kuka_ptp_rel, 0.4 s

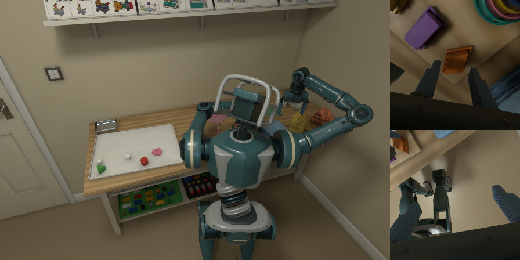R joints 0 121 39 115 -44 105 -137, 285 -304 289, 0 0 -100, 0 -100 0, 110. L joints 95 -10 -86 74 -86 94 131, 401 -142 74, 0 0 -100, 73 -68 0, 43. Torso joints 257. Base. Camera -729 186 909, 81 2 -59, 1 -100 -1

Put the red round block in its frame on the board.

L: PTP_REL {A1 1.47, A2 -0.04, A3 1.23, A4 -0.26, A5 1.11, A6 1.34, A7 0.00}
